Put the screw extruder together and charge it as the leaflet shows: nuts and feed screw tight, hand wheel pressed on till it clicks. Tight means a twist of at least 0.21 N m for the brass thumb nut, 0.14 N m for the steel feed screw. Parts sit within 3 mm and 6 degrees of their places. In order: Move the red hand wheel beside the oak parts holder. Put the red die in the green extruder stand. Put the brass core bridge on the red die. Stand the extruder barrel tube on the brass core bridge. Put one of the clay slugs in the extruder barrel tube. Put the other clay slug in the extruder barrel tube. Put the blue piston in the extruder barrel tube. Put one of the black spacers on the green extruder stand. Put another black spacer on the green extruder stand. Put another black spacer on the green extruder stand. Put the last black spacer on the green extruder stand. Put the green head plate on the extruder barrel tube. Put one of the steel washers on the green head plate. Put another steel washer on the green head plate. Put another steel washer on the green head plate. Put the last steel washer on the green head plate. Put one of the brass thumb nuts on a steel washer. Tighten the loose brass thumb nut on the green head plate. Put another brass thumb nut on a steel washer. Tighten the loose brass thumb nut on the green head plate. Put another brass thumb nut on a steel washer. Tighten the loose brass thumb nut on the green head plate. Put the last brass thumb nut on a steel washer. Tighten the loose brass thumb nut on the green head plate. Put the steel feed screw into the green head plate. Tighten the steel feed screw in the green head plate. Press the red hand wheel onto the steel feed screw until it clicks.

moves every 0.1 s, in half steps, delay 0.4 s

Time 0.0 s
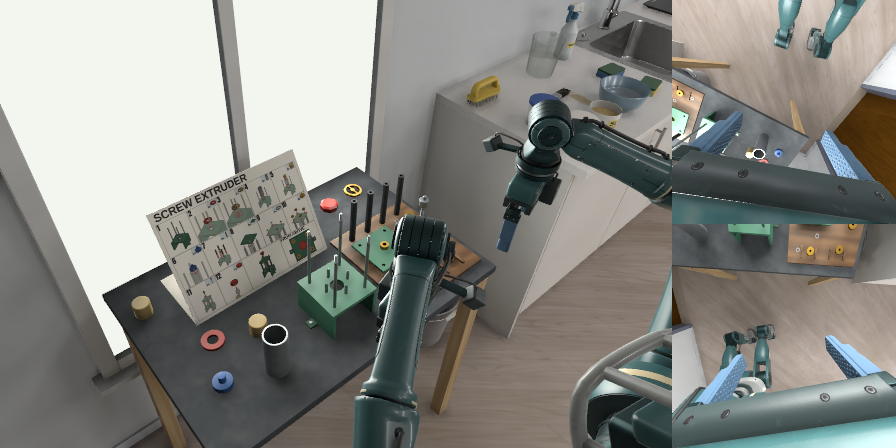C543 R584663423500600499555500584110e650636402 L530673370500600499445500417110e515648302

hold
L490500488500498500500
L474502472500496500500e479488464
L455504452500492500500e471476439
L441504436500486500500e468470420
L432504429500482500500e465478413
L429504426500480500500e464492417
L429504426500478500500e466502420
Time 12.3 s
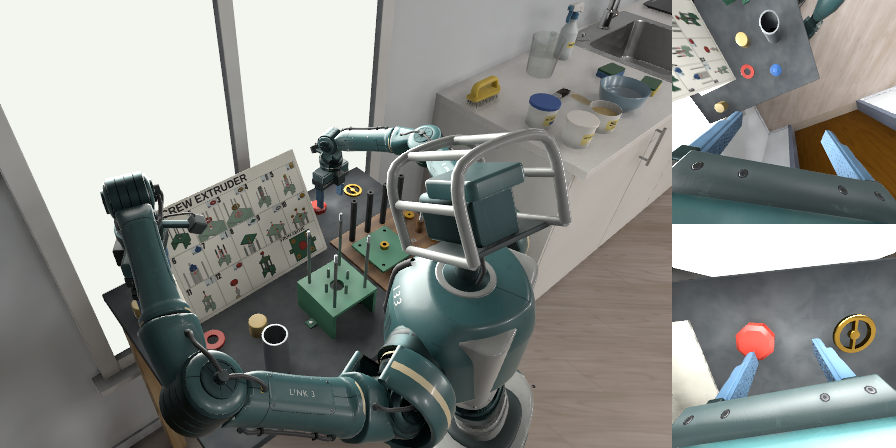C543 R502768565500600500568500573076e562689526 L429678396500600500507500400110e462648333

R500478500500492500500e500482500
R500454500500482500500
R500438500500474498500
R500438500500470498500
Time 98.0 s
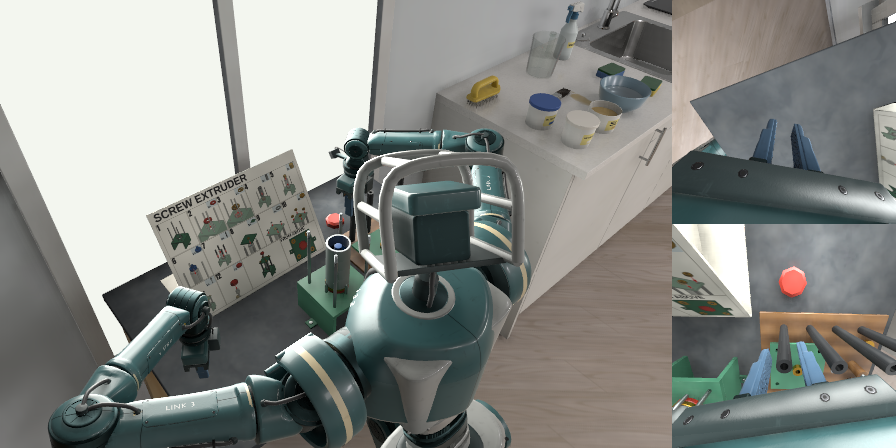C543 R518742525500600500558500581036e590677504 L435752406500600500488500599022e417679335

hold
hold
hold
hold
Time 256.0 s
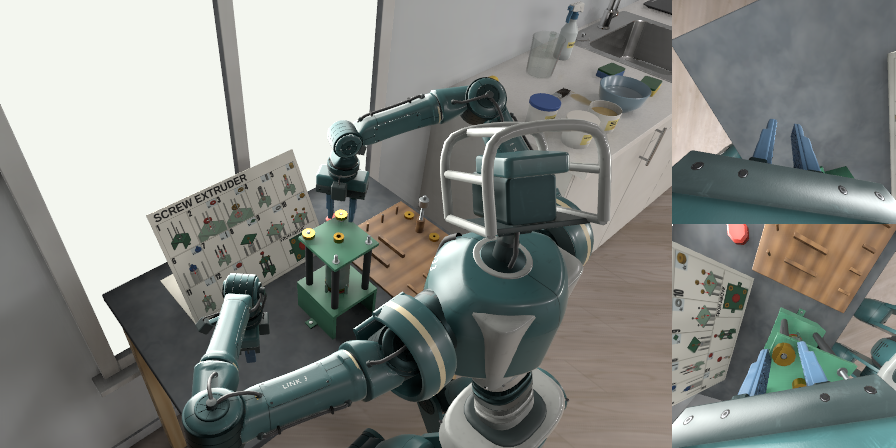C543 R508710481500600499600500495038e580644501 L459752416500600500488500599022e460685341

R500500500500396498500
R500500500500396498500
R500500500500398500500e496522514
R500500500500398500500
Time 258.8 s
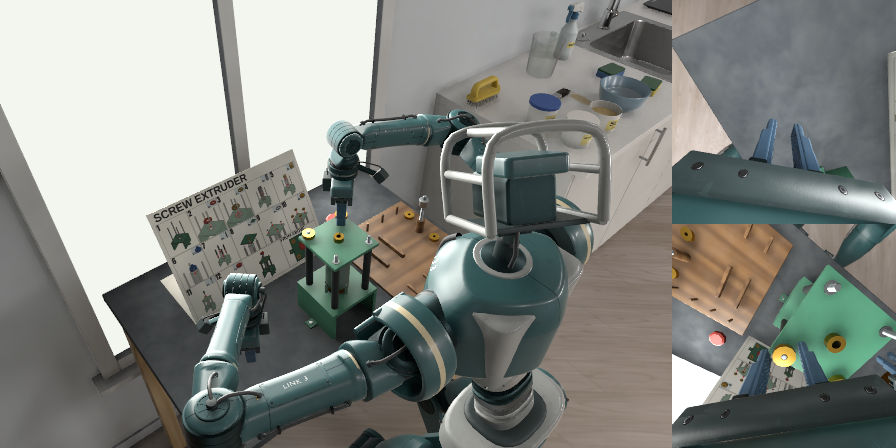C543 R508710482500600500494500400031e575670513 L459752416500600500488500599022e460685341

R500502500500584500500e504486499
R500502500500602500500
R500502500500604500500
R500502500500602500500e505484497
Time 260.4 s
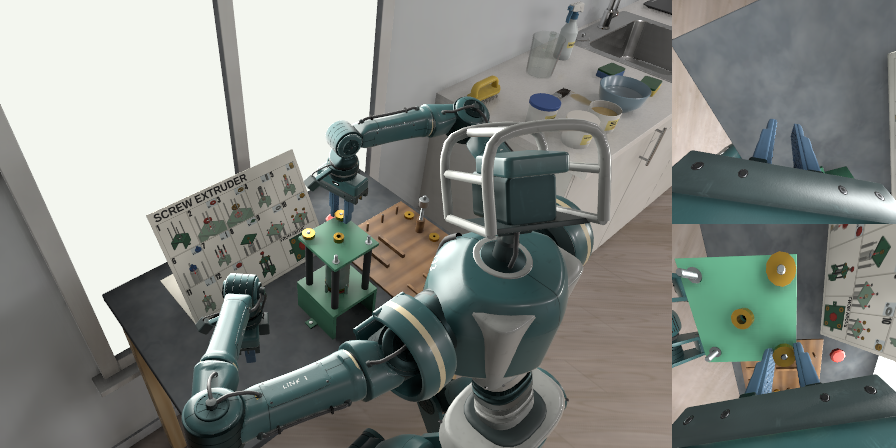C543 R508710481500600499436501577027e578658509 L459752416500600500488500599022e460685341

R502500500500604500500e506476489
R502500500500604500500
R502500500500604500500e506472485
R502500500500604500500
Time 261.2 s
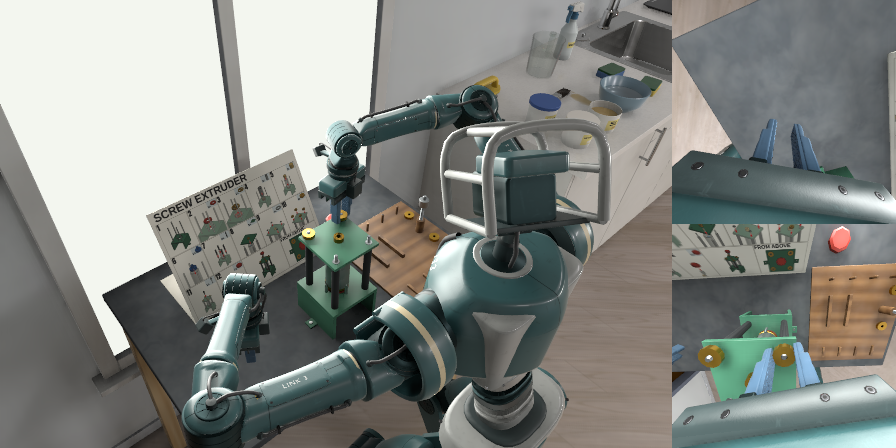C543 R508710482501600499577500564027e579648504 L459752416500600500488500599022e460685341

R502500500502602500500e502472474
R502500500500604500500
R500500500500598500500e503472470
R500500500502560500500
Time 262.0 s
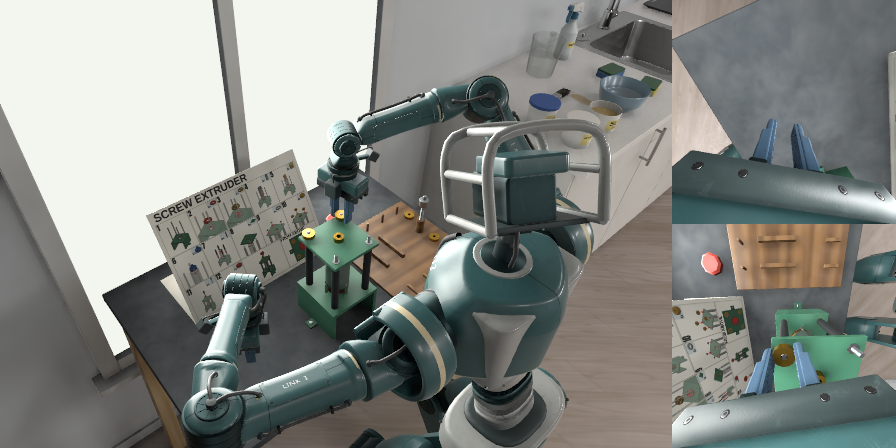C543 R508710482501600499568499427027e580637494 L459752416500600500488500599022e460685341

R500500500500500500511
hold
hold
R500500500502476500500
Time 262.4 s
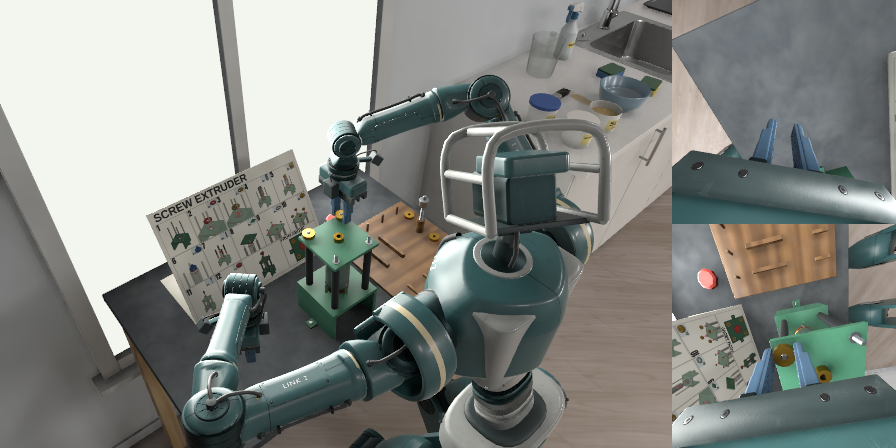C543 R508710482501600499566499425027e580637494 L459752416500600500488500599022e460685341

R500500500500434500500
R500500500500406500500
R500500502500398500500e500524526
R500500500500398500500
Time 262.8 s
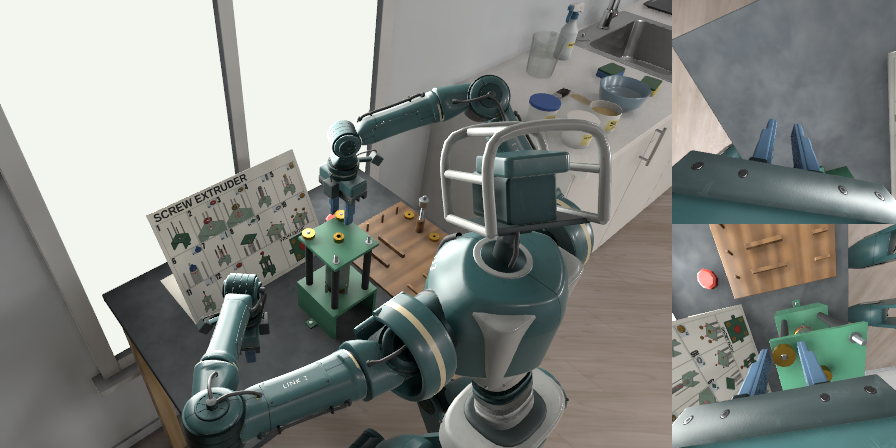C543 R508710481501600500571499429038e580638495 L459752416500600500488500599022e460685341

R500500500500396500500
R500502500500396500500e497526520
R500502500500396500500
R500500498500396498500
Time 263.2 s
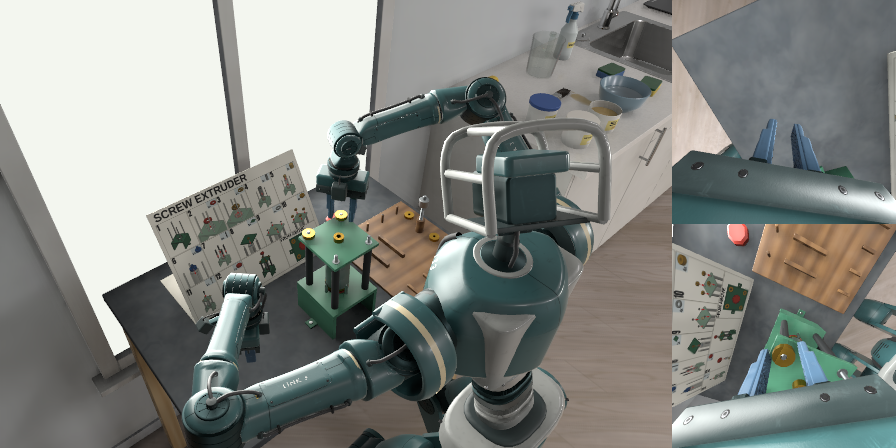C543 R508710482500600500600500495038e580643501 L459752416500600500488500599022e460684341

R500500500500396498500e496522514
R500500500500396500500
R500500500500396500500
R500502500500398500500e496522510
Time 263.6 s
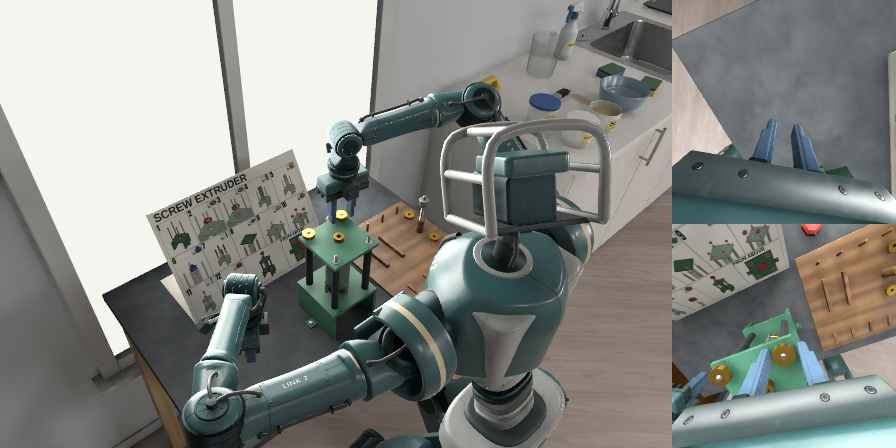C543 R508710482500600499574500568038e579650505 L459752416500600500488500599022e460685341

R500500500500398500500
R500498500502396500500
R500500500500396500500e494520509
R500502500500396500500
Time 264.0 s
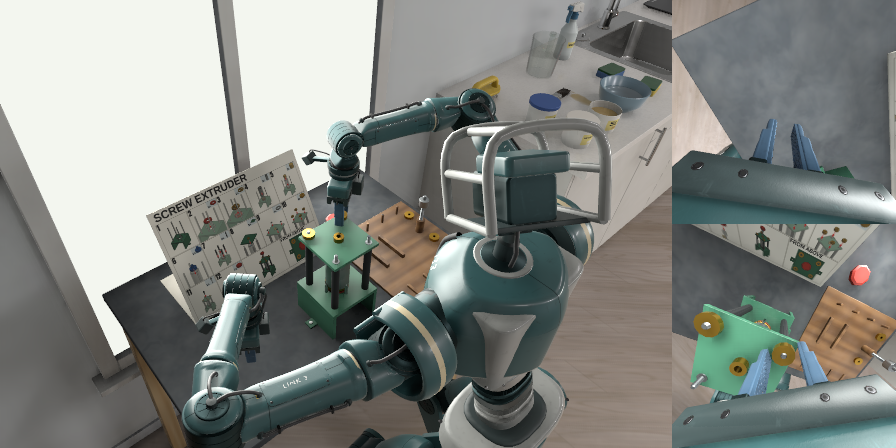C543 R508710482500600499514501599038e579654508 L459752416500600500488500599022e460684341

R500502500500396500500
R500500500500396500500e495516505
R500500500502396500500
R500500498502396500500
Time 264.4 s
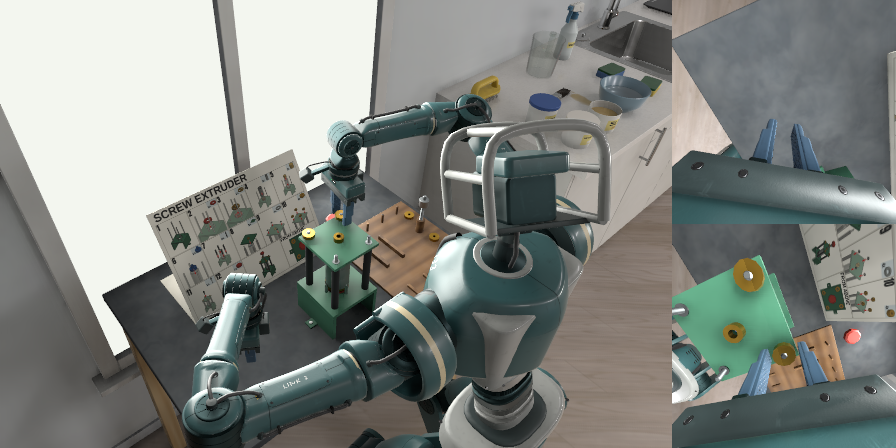C543 R508710482500600499432501574038e578659510 L459752416500600500488500599022e460685341

R500500500500398500500e495516503
R500500500500398500500
R500500500500396500500
R500500500500396500500e492512501
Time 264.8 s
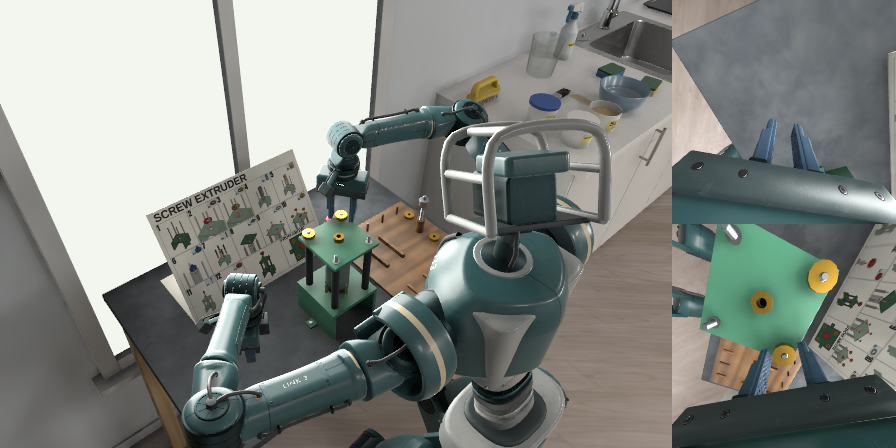C543 R508710482500600500400500504038e577664511 L459752416500600500488500599022e460685341

R500500500502396500500
R500500500502396500500
R500502500500396500500e494514501
R498500500500418500500
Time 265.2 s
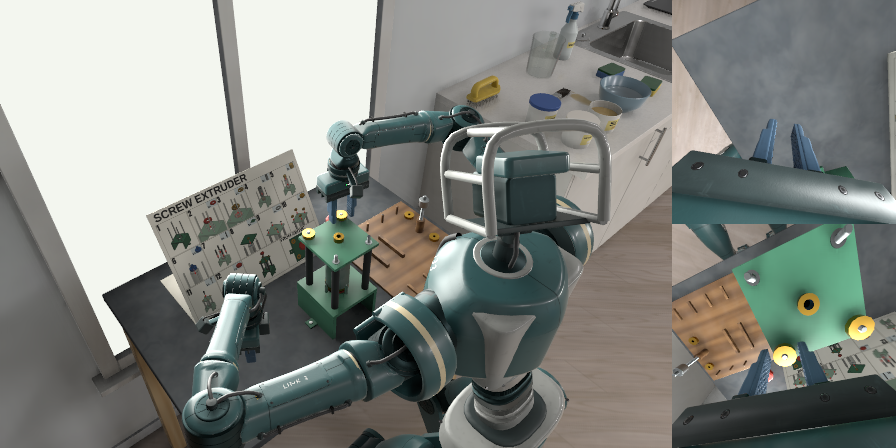C543 R508710482500600499426500433038e576667512 L459752416500600500488500599022e460685341

R500500500500460500500
hold
hold
R500500500500502500462
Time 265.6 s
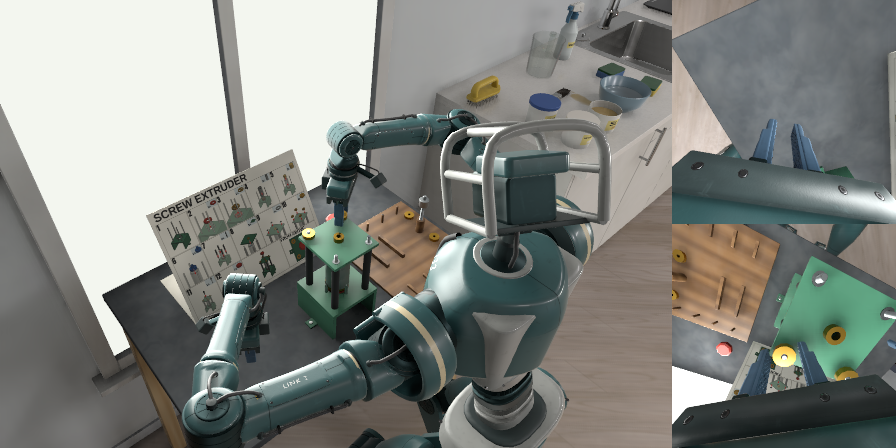C543 R508710482500600500489500401038e575670513 L459752416500600500488500599022e460685341

hold
hold
hold
hold
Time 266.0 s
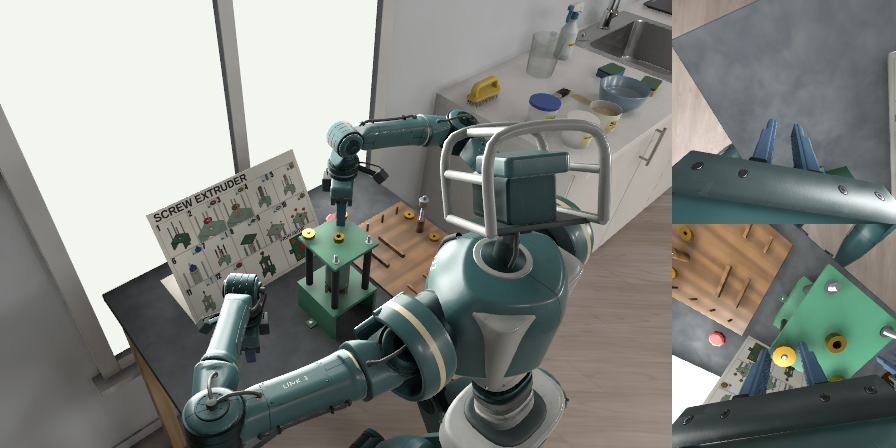C543 R508710482500600499493499400038e575670513 L459752416500600500488500599022e460685341

hold
R500500500500522500500
R500500500500564500500
R500500500500594500500e503482496
R500500500500604500500
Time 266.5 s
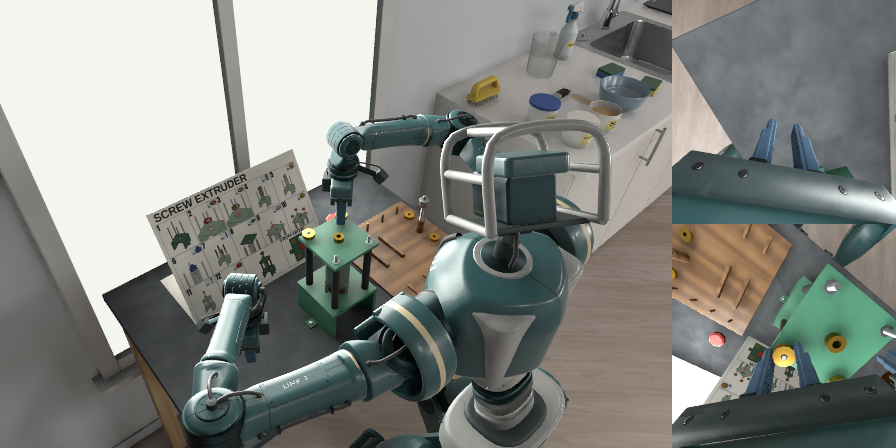C543 R508710482500600499493499400027e575670513 L459752416500600500488500599022e460685341

R500500500500604500500
R500500500500604500500e505484497
R500500500500604500500
R500500500500604500500
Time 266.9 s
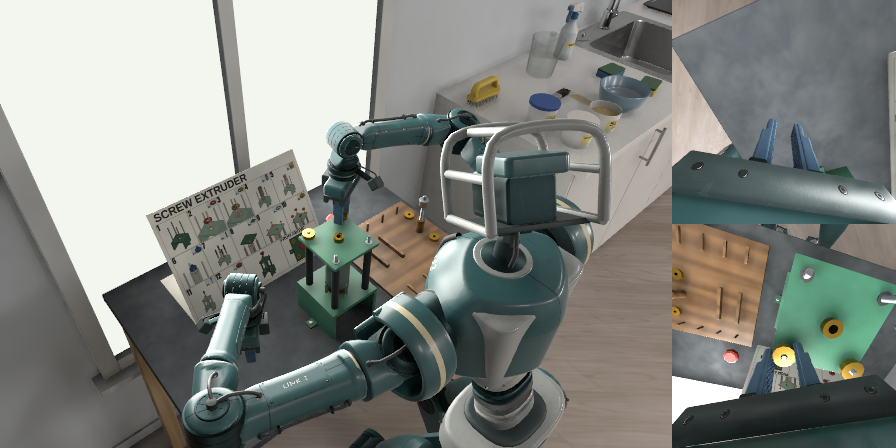C543 R508710482500600500453500412027e575668512 L459752416500600500488500599022e460685341

R502500500500604500500e507480495
R502500500500604500500
R502500500500604500500
R502500502500604502500e505480495
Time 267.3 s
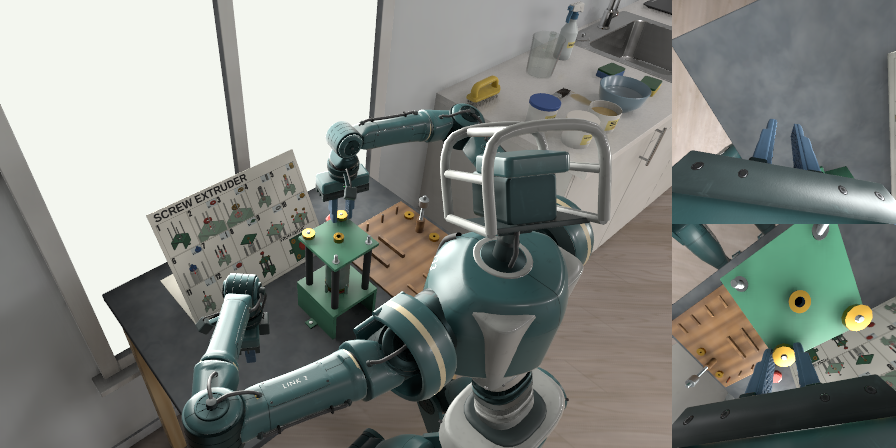C543 R508710481500600500402500480027e576665511 L459752416500600500488500599022e460685341

R502500500500604502500
R502500500500604500500e505478493
R502500500500604500500
R502500500500604500500e506474489
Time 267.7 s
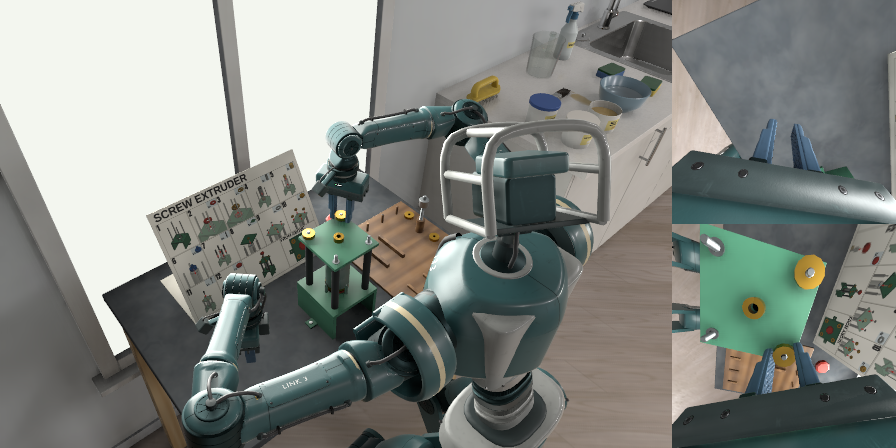C543 R508710481501600500416501555027e577660510 L459752416500600500488500599022e460685341

R502500500500606500500
R502500500500604500500
R502500500500604500500e504478488
R502500500500604500500
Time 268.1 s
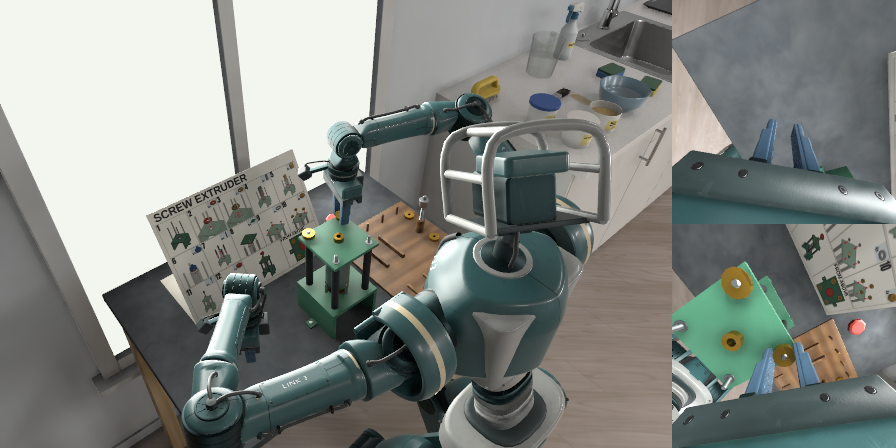C543 R508710482500600500480500598027e578655508 L459752416500600500488500599022e460685341

R502500500500602500500e504474485
R502500500500602502500
R502500500500604502500e505472481
R502500500500604500500
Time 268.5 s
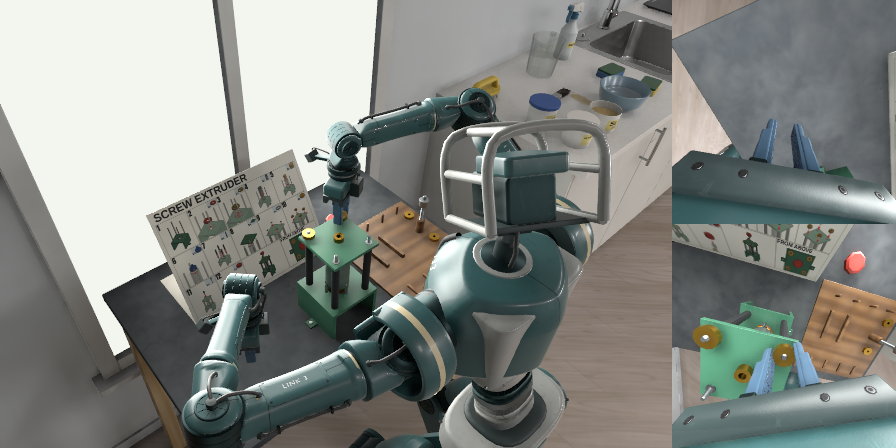C543 R508711482500600500556500583027e579651506 L459752416500600500488500599022e460685341

R502500500500604500500e503472478
R502500500500604502500
R502500500500604502500e502472474
R500500500500604500500
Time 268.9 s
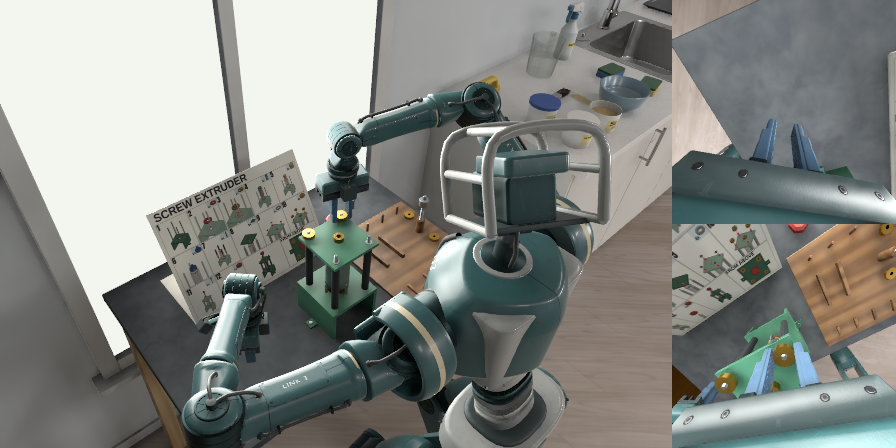C543 R508711482500600500598500520027e580645502 L459752416500600500488500599022e460685341

R500498500500580500500
R500498500500540500500
hold
hold
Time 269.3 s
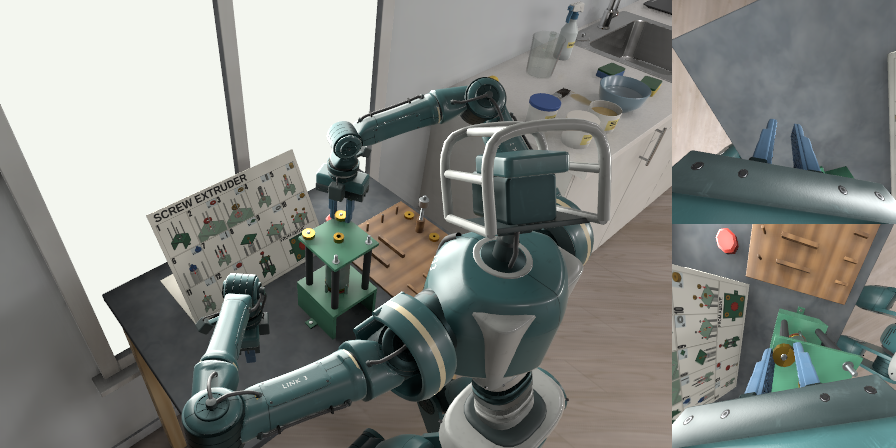C543 R508711482500600499583499445027e580640496 L459752416500600500488500599022e460685341

hold
hold
hold
hold
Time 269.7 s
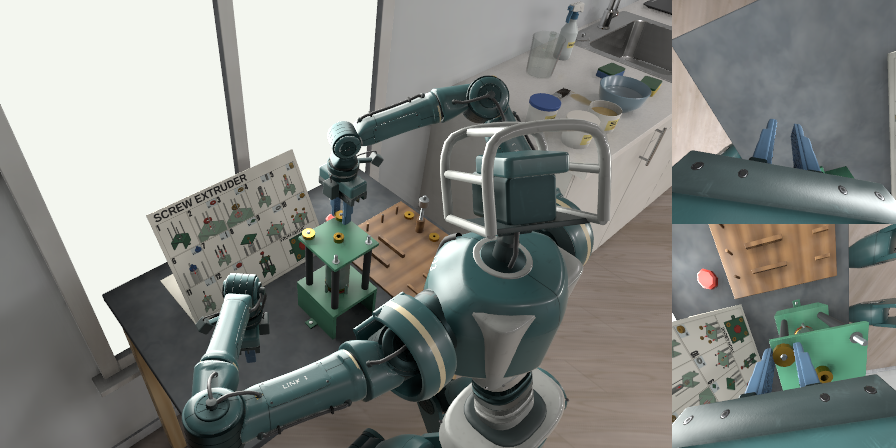C543 R508711482500600499565499424027e580639495 L459752416500600500488500599022e460685341

hold
R502498500500500500514
R502498500500500500511
hold
R500500500
R500500500500476500500e500502502
R500500500500434500500
R500500500500406500500
R500502500500398500500e498524524
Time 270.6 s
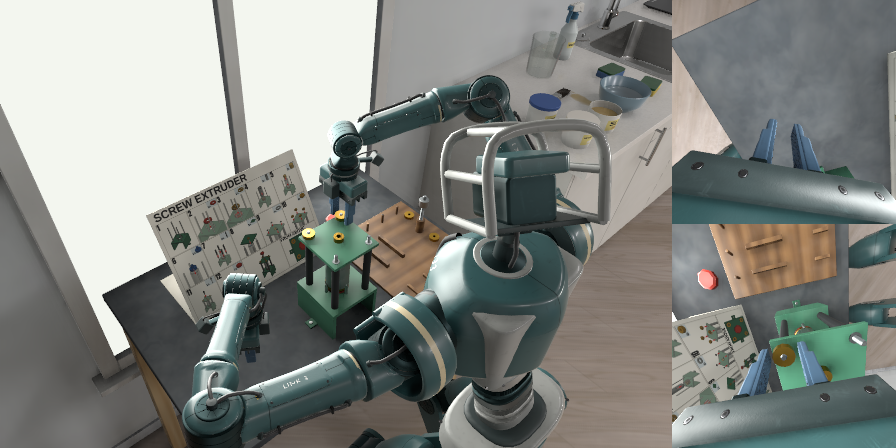C543 R508710482500600499565499424038e580638495 L459752416500600500488500599022e460685341

R500502500500396500500
R500500498500396500500
R500500500500396498500e495526519
R500500500502396498500
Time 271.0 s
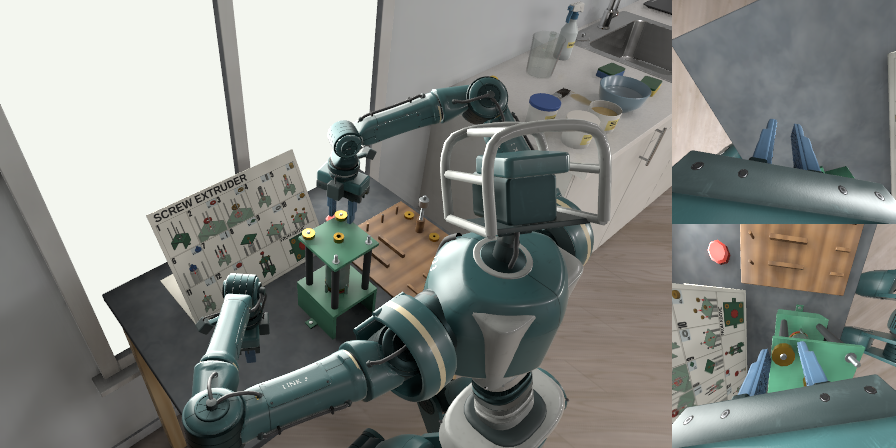C543 R508710482500600499594500467038e580643500 L459752416500600500488500599022e460685341

R500500500500396500500
R500500500500396500500e498524514
R500500500500398500500
R500500498500396500500e496520512
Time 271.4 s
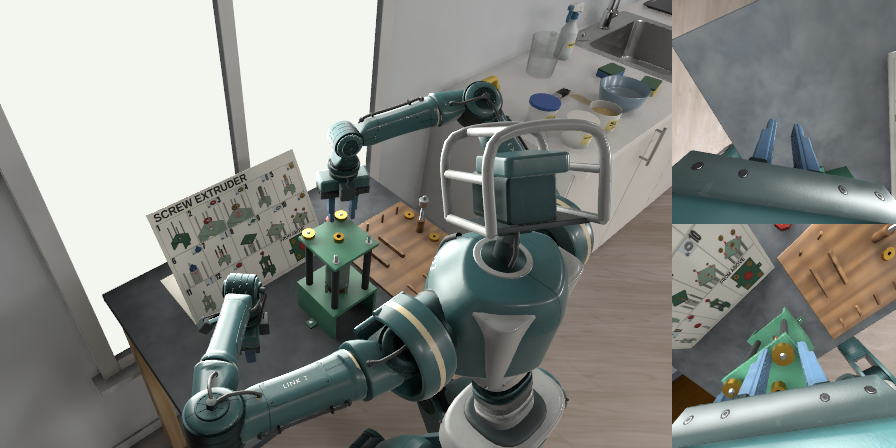C543 R508710482501600499590500543038e579648504 L459752416500600500488500599022e460684341

R500502500500396500500
R500502500500396500500
R500500500502396500500e495520507
R500500500502396500500
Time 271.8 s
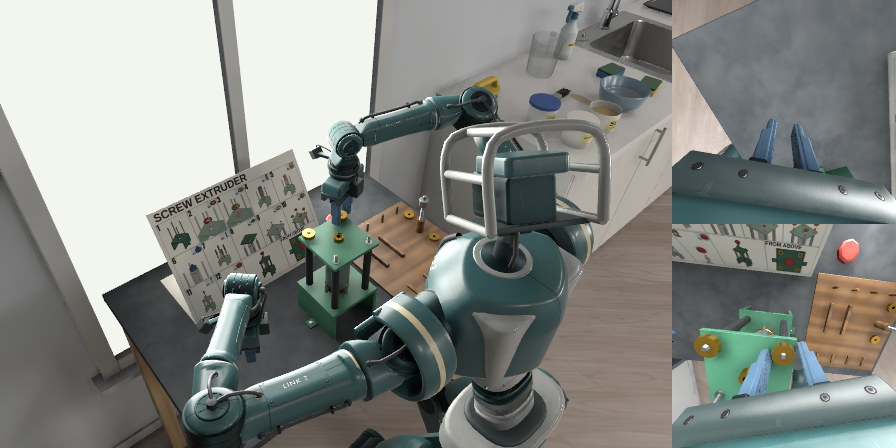C543 R508710481500600499542501591038e579653507 L459752416500600500488500599022e460685341

R500500500500396498500
R500500502500398498500e495516505
R500500500500398500500
R500500498500396500500
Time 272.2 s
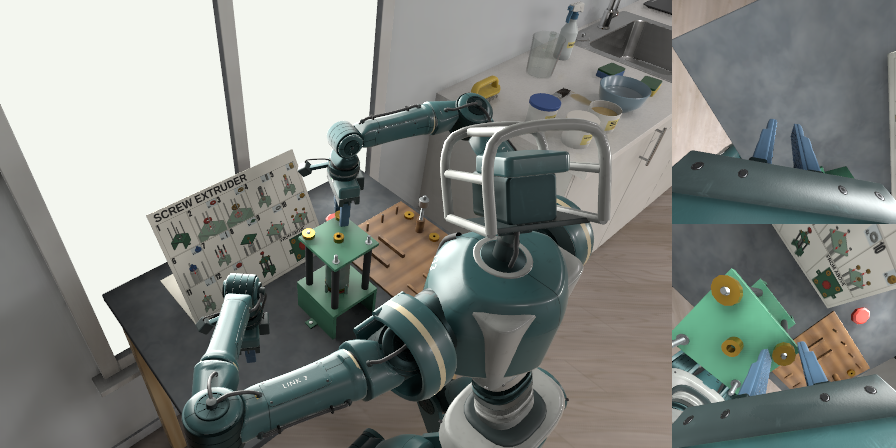C543 R508710481500600500456500590038e578659510 L459752416500600500488500599022e460685341

R500502500500396500500e495518505
R500500500500396500500
R500500500500396500500
R500500500500396500500e498510502
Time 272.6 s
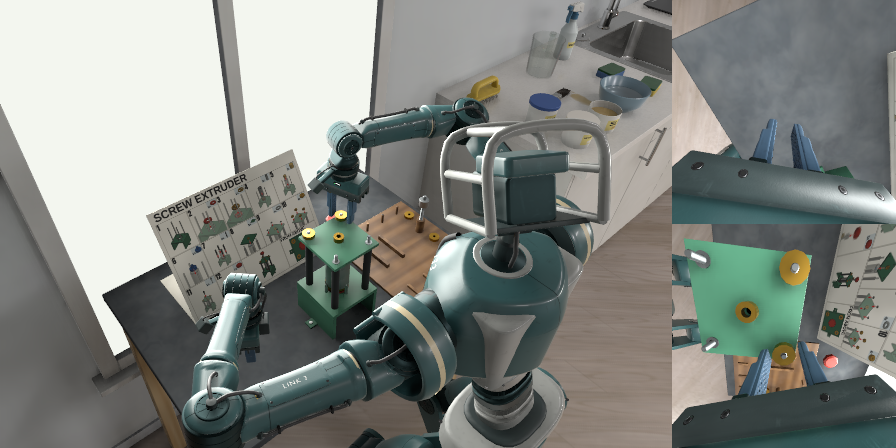C543 R508710481500600499406501533038e577663511 L459752416500600500488500599022e460685341

R500500500502396500500
R500500500502396500500
R500502500500396500500
R500500500500398500500e499514504
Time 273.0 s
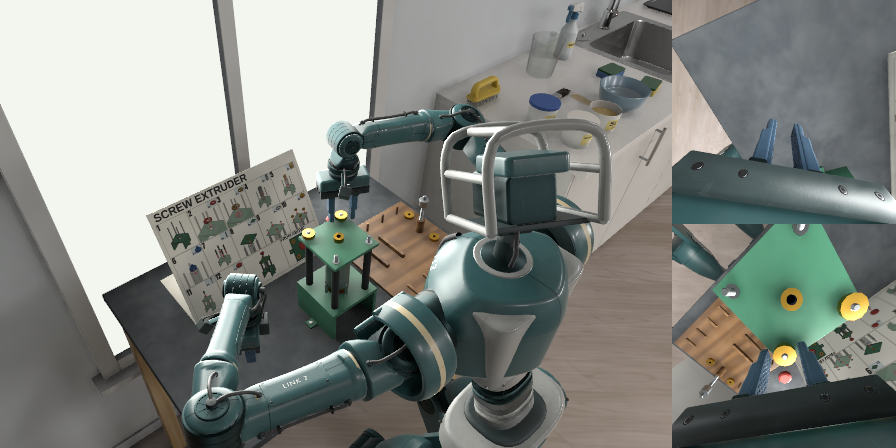C543 R508710482501600499406500466038e576666512 L459752416500600500488500599022e460685341

R500500500500420500500
R500500500500460500500
hold
hold
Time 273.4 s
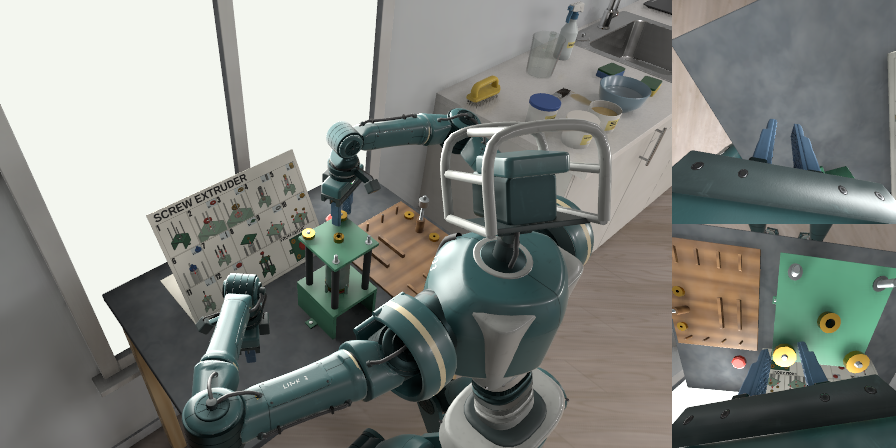C543 R508710482500600500467500406038e575670513 L459752416500600500488500599022e460685341

R500500500500502500462
hold
hold
hold
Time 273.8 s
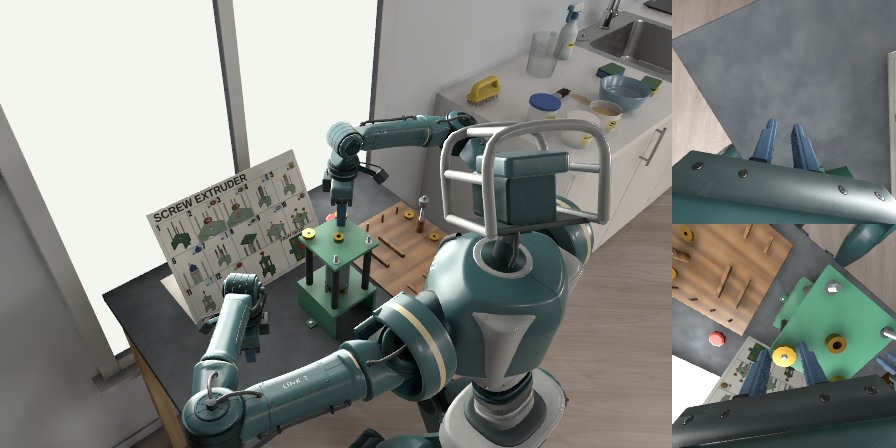C543 R508710482500600500494500400038e575671513 L459752416500600500488500599022e460685341

R500500500500524500500
R500500500500564500500e502488498
R500500500500594500500
R500500500500602500500
